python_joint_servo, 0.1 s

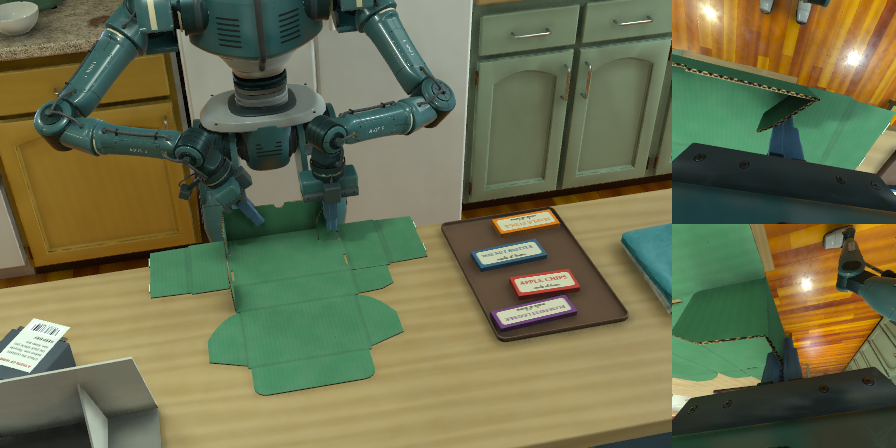R joints 51 44 -72 113 72 -63 -30, 394 -62 908, 4 50 -86, -100 -1 -6, 2. L joints 51 23 -63 97 55 -102 61, 441 86 905, 0 0 -100, -1 100 0, 0. Torso joints 464. Base. Camera 1850 -114 1938, -80 12 -59, 18 98 -4
right.servo_j([0.887, 0.761, -1.258, 1.964, 1.261, -1.091, -0.520])
right.gripper.move(0.002)
left.servo_j([0.892, 0.408, -1.092, 1.685, 0.968, -1.778, 1.068])
left.gripper.move(0.000)
torso.move(0.464)
base.move(0.000, 0.000, 0.000)

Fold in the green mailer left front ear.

right.servo_j([0.889, 0.759, -1.258, 1.962, 1.266, -1.093, -0.524])
right.gripper.move(0.000)
left.servo_j([0.896, 0.372, -1.126, 1.709, 0.964, -1.783, 1.135])
